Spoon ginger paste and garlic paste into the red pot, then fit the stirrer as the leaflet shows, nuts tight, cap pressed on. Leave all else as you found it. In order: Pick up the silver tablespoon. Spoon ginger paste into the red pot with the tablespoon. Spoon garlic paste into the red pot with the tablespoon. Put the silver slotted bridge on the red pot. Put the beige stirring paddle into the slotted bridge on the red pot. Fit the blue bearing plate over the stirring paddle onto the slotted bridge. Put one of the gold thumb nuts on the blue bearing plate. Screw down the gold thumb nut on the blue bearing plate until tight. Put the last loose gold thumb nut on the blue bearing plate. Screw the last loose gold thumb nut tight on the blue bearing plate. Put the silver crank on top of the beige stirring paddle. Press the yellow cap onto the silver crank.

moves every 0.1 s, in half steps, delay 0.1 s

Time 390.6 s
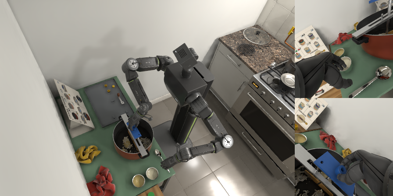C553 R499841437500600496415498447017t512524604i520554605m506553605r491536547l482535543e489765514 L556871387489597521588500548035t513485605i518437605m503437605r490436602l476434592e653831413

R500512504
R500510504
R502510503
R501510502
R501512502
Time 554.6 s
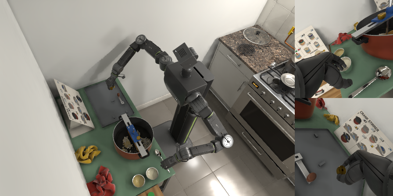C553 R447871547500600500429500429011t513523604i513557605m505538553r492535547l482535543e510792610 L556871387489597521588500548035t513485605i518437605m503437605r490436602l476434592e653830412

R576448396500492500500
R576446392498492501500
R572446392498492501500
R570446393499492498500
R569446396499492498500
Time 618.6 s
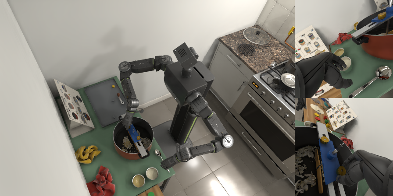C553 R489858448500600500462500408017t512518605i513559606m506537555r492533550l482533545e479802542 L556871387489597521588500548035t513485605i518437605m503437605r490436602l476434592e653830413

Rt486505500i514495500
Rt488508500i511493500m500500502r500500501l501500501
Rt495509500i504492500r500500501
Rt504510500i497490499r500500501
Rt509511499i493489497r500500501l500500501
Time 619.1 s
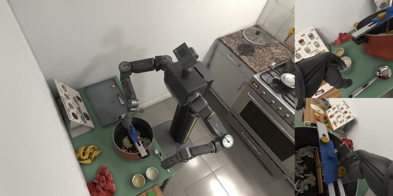C553 R489858448500600500462500408006t497525605i528552606m506537558r492533552l482533547e479802542 L556871387489597521588500548035t513485605i518437605m503437605r490436602l476434592e653830413

Rt510507500m500500501
Rt509505500r500500501
Ri494493497
Rt510505499
Rt511506498i493493497
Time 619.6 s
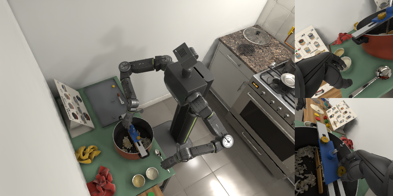C553 R489858447500600500462500408005t501526605i524551606m506537559r492533553l482533548e479802542 L556871387489597521588500548035t513485605i518437605m503437605r490436602l476434592e653830413

Rt511506498i493492497
Rt511508498i493492497
Rt510509498i494491497l500500501
Rt509510497
Rt505499500i497500500
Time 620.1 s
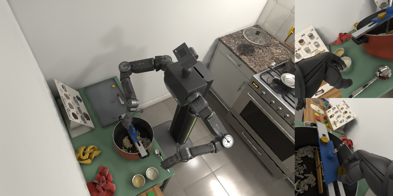C553 R489858447500600500462500408011t510522605i514555606m506537559r492533554l482533548e479802542 L556871387489597521588500548035t513485605i518437605m503437605r490436602l476434592e653830413

Rt503496500i499503500
Rt502495500i499505500
Rt498496500i502503500
Rt491499500i508501500
Rt486504500i514496500
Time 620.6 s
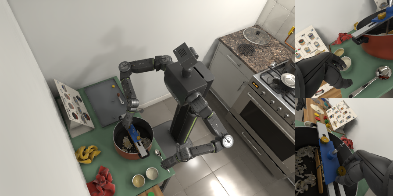C553 R489858448500600500462500408019t512517605i513560606m506537559r492533554l482533549e479802542 L557871387489597521588500548035t513485605i518437605m503437605r490436602l476434592e653830413

Rt485508499i514493499
Rt492509499i508492499
Rt500510500i500491499
Rt507511500i495489498
Rt509510500i494489498
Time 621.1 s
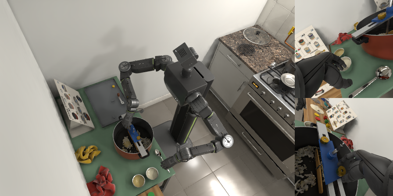C553 R489858448500600500462500408004t498527605i527551605m506537559r492533554l482533549e479802542 L556871387489597521588500548035t513485605i518437605m503437605r490436602l476434592e653830413

Rt509506500i495492498
Rt509505499i494493497
Rt509505499i493493497
Rt510505499i492493497
Rt511506498i493493497
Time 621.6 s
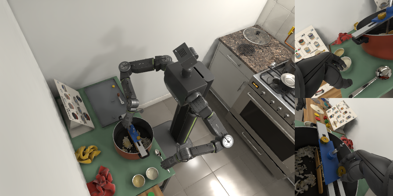C553 R489858447500600500462500408006t502526605i523552606m506537559r492533554l482533549e479802542 L556871387489597521588500548035t513485605i518437605m503437605r490436602l476434592e653830413

Rt511507498i493492497
Rt511509497i494491497
Rt510510497
Ri498490497
Rt503498500i498502500
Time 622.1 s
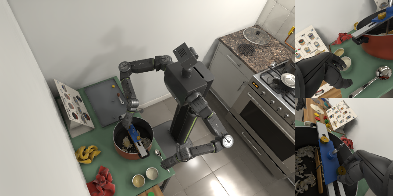C553 R489858448500600500462500408012t511521605i513555606m506537559r492533554l482533549e479802542 L556871387489597521588500548035t513485605i518437605m503437605r490436602l476434592e653830413

Rt502495500i499505500
Rt500495500i500505500
Rt494498500i506502500
R501500502t487502500i512498500
Rt484507500i515494500
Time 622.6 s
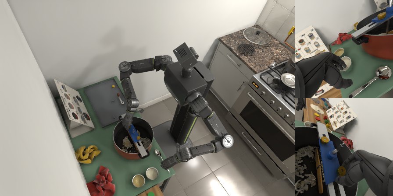C553 R489858448500600500462500408019t510517605i515560606m506537559r492533554l482533549e479802542 L557871387489597521588500548035t513485605i518437605m503437605r490436602l476434592e653830413

Rt489508500i511492500
Rt497509500i503491499
Rt505511500i496490498
Rt509511499i493489497
Rt509507500i494492498
